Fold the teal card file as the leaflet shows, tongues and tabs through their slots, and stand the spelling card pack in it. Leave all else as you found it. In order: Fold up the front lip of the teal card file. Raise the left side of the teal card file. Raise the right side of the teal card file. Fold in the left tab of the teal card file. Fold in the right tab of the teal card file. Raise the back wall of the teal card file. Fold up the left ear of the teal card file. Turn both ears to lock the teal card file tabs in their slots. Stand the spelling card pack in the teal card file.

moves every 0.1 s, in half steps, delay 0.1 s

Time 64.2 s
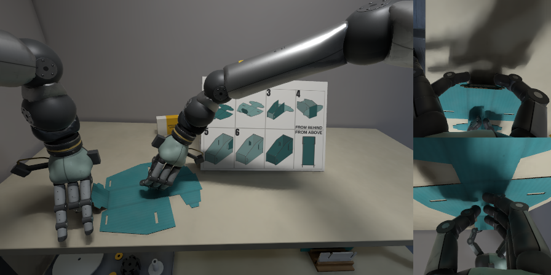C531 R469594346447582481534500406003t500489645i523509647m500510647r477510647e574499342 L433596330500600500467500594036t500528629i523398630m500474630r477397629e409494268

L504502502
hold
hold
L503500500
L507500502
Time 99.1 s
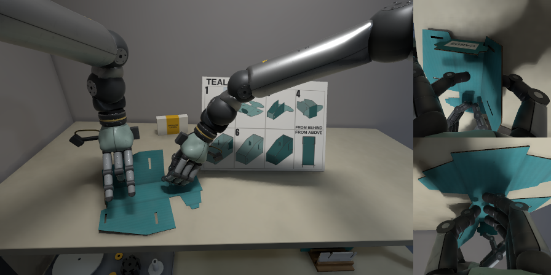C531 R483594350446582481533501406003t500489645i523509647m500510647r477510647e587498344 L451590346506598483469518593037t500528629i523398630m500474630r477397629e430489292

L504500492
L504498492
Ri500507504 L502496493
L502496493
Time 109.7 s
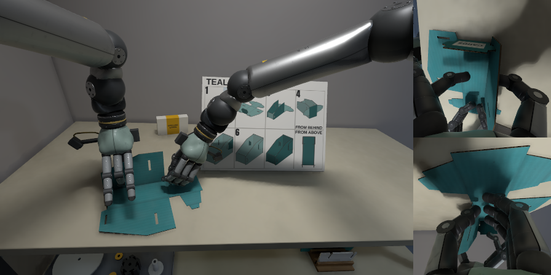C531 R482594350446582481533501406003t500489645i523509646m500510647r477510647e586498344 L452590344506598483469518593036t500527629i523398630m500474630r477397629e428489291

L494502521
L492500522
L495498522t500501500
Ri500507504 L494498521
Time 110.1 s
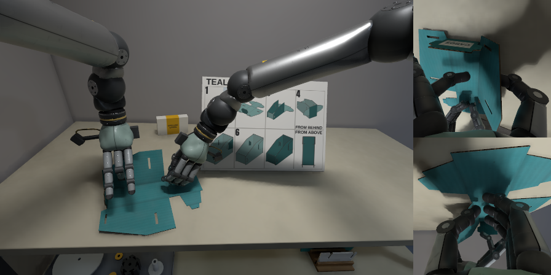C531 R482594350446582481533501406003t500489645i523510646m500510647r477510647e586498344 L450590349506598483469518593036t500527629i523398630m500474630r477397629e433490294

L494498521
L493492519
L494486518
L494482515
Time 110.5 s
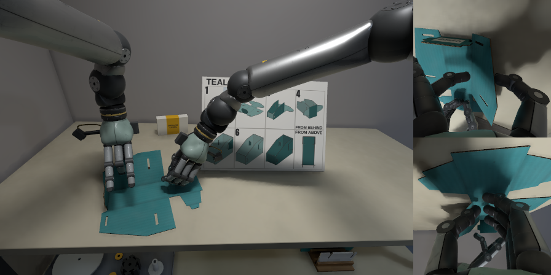C531 R482594351446582481533501406003t500489645i523510646m500510647r477510647e586498344 L448589354506598483469518593036t500528629i523398630m500474630r477397629e437490297

L496480508e515484508
L498478501
Ri500506504 L500478497
L500480494e500482497
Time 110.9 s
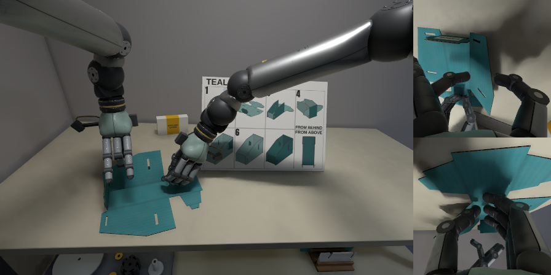C531 R482594351445582481533501406003t500489645i523510646m500510647r477510647e586498344 L448584354506598483469518593036t500528629i523398630m500474630r477397629e438487297

L504480492
L515484474504500502500
L525488458508500504500
Ri500507504 L528490450510500502500
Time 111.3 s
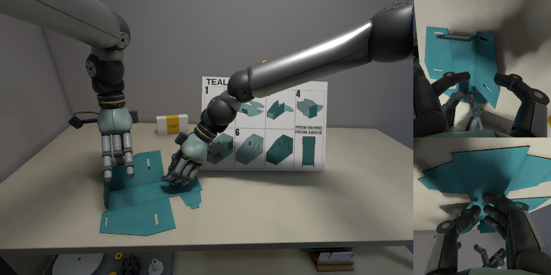C531 R482594351445582481533500406003t500489645i523509647m500510647r477510647e586498344 L450581351505599486469515594036t500528629i523398630m500474630r477397629e435483295

L527492454510500502500
L526498457507500502500e470490470
L528504458507500502500
L528510458507500502500
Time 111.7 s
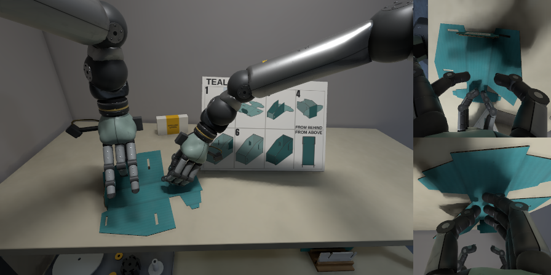C531 R482594350446582481533501406003t500489645i523509647m500510647r477510647e587498344 L457580340502600493468507595036t500528629i523398630m500474630r477397629e424480285

L525516458506500500500
L523516459506500500500
L523514459507500502500
L525514461507500502500
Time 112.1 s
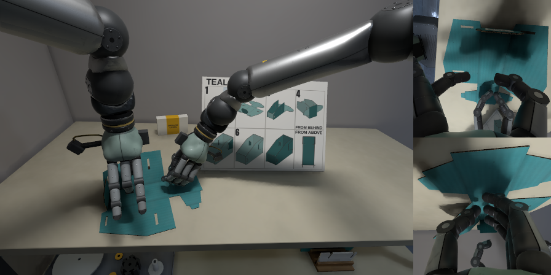C531 R482594350446582481533501406003t500489645i523509647m500510647r477510647e587498344 L462584331501600499468502595036t500528629i523398630m500474630r477397629e419482280

L524514464505500503500
L529514463504500502500
L530514461506500500500
L529518463506500500500
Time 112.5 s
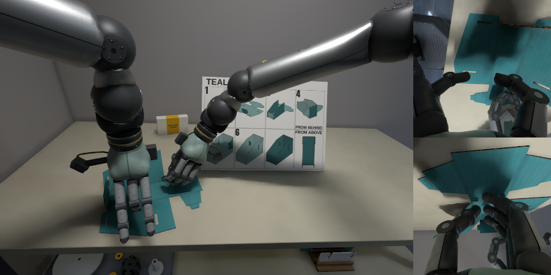C531 R482594350446582481533501406003t500489645i523509647m500510647r477510647e587498344 L468587323499600503468497595036t500528629i523398630m500474630r477397629e417484279

L525524468
Ri500508504 L522530471501500502500
L521534472
L516534479
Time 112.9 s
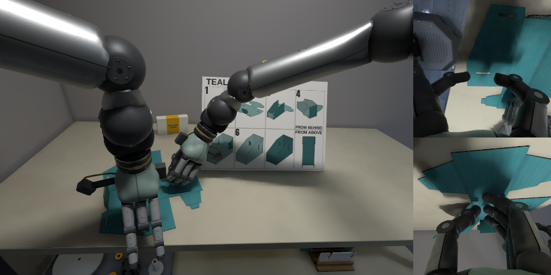C531 R482594350446582481533501406003t500489645i523509647m500510647r477510647e587498344 L473593317498600505468495595036t500528629i523398630m500474630r477397629e418488280

L511532485
L506524492
L503518497
hold
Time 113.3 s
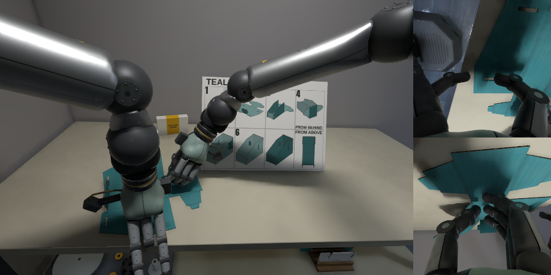C531 R482594350446582481533501406003t500489645i523509647m500510647r477510647e587498344 L474599315498600505468495595036t500528629i523398630m500474630r477397629e419492282

L500502500
L502500499
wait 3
L501502502
L500506503
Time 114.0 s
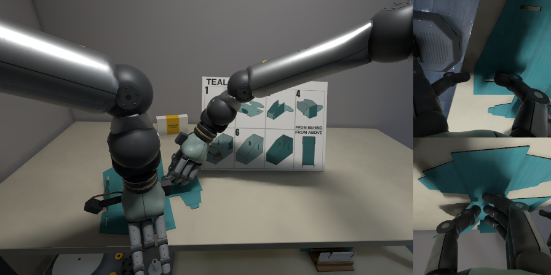C531 R482594351446582481533501406003t500489645i523509647m500510647r477510647e587498344 L475599315498600505468495595036t500528629i523398630m500474630r477397629e419492282

L500506503
L498506501
L498504501
hold
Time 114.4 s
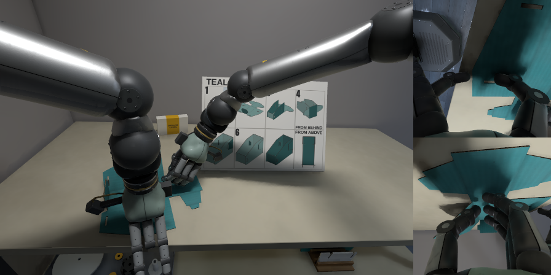C531 R482594351446582481533501406003t500489645i523509647m500510647r477510647e587498344 L474601315498600505468495595036t500528629i523398630m500474630r477397629e419493282

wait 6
L501500502
hold
L500502500
hold
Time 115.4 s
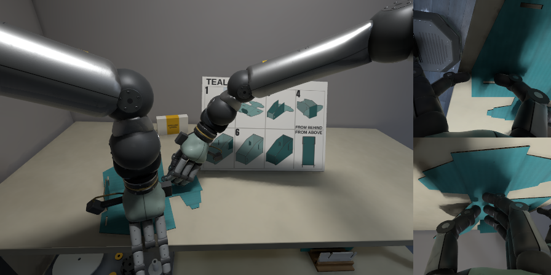C531 R482594351446582481533501406003t500489645i523509647m500510647r477510647e587498344 L475601315498600505468495595036t500528629i523398630m500474630r477397629e419493282

hold
L500502500
hold
hold
hold
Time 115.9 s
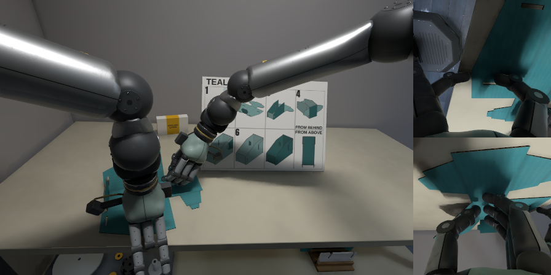C531 R482594351446582481533501406003t500489645i523509647m500510647r477510647e587498344 L474601315498600505468495595036t500528629i523398630m500474630r477397629e419494282

hold
L501500502
L500502503
L500502503
L500502503
L500502503m500500501
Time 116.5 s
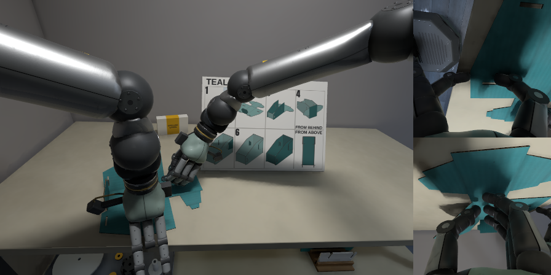C531 R482594351445582481533501406003t500489645i523509647m500510647r477510647e587498344 L474602316498600505468495595036t500528629i523398630m500474630r477397629e419494282

hold
L498500501
hold
L500502503
hold
Ri500508503 Lm500500501
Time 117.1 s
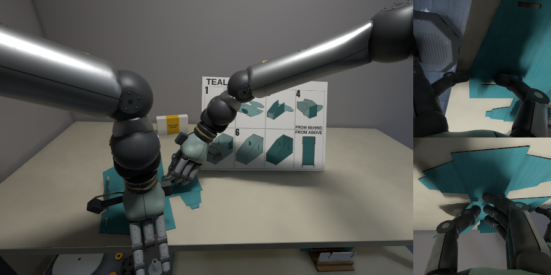C531 R482594351445582481533501406003t500489645i523510646m500510647r477510647e587498344 L474601316498600505468495595036t500528629i523398630m500474630r477397629e419494283

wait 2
L498502501
Ri500508504 L498502504
hold
L498502504m500500502
Lm500501502
hold
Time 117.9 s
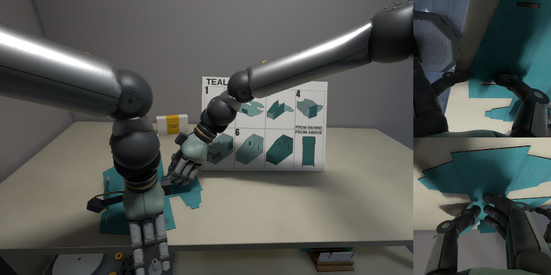C531 R482594350445582481533501406003t500489645i523509646m500510647r477510647e586498344 L474601317499600504468495595038t500528629i523398630m500473631r477397629e419494283

Ri500508505
Lm500502501
hold
L500500503
L500496503m500503501
L500492503
L500488503
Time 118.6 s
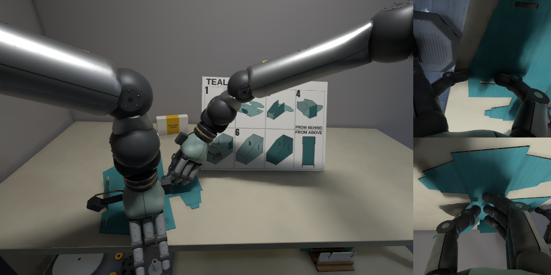C531 R482594351446582481533501406003t500489645i523509647m500510647r477510647e587498344 L474600317498600505468495595038t500528629i523398630m500472632r477397629e419493282

L498486504m500504498
L498486504
L500486503m500505497
Ri500509504 L500488503m500506497
